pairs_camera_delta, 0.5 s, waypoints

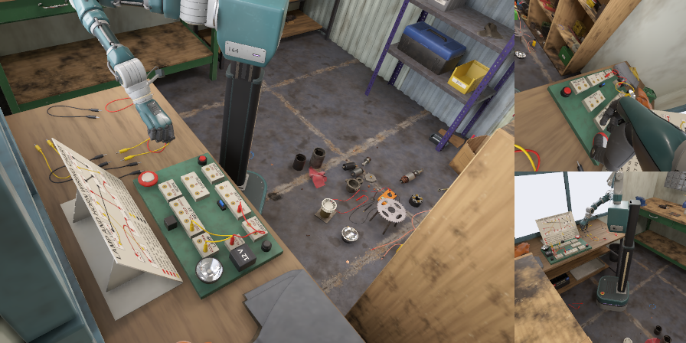R -311 -101 1212, -19 72 67, 82 49 -30, 7, tips 17 31 107, 18 63 108, 6 44 74, -10 40 66, -21 39 59. Base. Camera 1791, 14 -66 -74

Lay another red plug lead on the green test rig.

position x=-77 y=-123 z=+120 rotation rx=+9.2 ry=+14.2 rz=+0.4 grip=+1 thumb thumb_x=+0 thumb_y=+0 thumb_z=+0 index index_x=+0 index_y=+0 index_z=+0 middle middle_x=-1 middle_y=+0 middle_z=+0 ring ring_x=+0 ring_y=+1 ring_z=+0 little little_x=+0 little_y=+0 little_z=+0 | base forward=+0 left=+0 turn_left=+0.0
